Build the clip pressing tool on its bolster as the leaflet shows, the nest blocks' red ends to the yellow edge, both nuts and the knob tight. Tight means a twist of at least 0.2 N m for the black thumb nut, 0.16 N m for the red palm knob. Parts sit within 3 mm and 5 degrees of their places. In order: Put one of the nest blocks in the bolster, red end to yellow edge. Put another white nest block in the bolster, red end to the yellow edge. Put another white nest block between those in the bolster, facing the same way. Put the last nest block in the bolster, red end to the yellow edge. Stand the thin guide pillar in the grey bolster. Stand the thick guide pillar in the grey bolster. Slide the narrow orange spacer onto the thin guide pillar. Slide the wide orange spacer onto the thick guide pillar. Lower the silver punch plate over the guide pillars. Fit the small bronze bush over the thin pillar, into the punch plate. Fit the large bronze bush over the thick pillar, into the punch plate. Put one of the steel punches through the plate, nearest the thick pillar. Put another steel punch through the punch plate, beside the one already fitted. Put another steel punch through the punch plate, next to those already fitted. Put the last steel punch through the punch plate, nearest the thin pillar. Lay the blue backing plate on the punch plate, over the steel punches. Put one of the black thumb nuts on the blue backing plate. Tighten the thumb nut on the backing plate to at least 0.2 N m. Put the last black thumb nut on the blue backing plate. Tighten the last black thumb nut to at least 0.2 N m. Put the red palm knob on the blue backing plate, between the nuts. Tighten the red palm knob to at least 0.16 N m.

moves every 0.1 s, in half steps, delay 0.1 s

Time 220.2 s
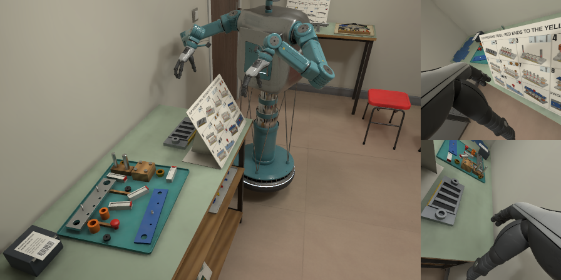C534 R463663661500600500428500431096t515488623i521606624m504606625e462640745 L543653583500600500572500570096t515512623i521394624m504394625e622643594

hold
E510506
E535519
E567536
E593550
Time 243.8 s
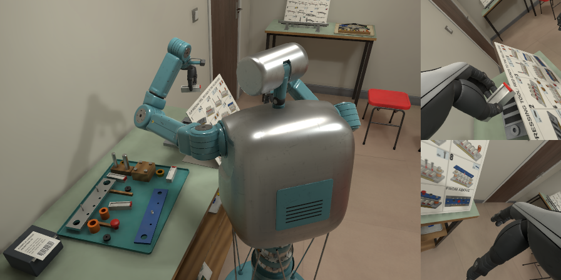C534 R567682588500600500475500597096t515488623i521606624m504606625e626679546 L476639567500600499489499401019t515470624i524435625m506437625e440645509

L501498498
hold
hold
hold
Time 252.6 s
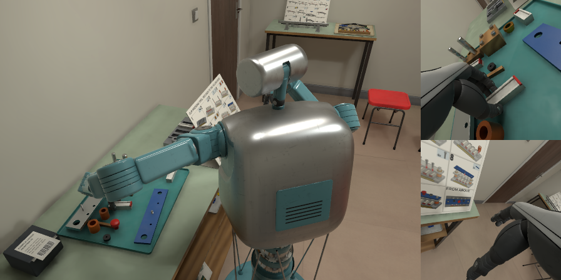C534 R567682588500600500475500597096t515488623i521606624m504606625e625681546 L404713468499600500503500400022t515471625i524434626m506434626e441624402

Lt501492497i499504498m500503498
Lt501485495i499506498m500505497
Lt502482495i499508498m499507498
Lt501484495m499507498
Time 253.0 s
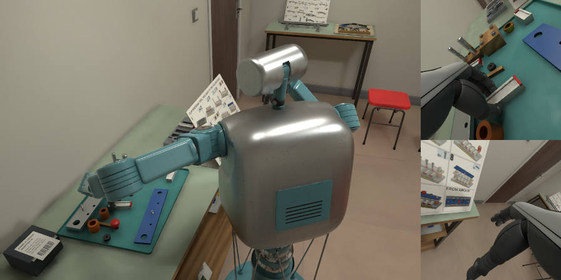C534 R567682588500600500475500597096t515488623i521606624m504606625e625681546 L404713468499600500503500400020t515470624i524435625m507435625e441624402

hold
L500496500i498508498m500508497
L498490499
L498480499e503480503
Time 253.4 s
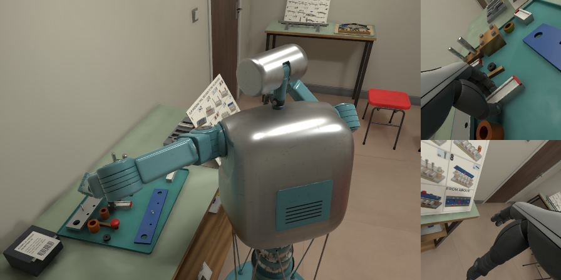C534 R567682588500600500475500597096t515488623i521606624m504606625e625681546 L404713468499600500503500400019t515469624i524435626m506435625e441624402

L500472500e506478499
L501480498
hold
L500500500
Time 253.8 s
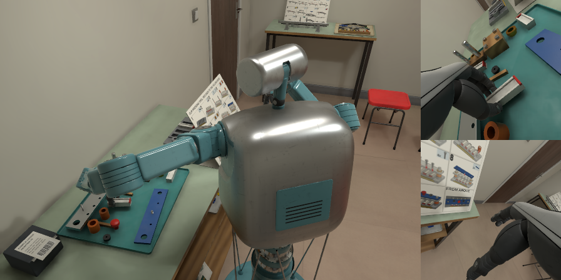C534 R567682588499600500475500597096t515488623i521606624m504606625e625681546 L404709468499600500504500400019t515469624i524435626m507435625e442621401

hold
L502498504
L510492523500502500500
L518484548500504500500
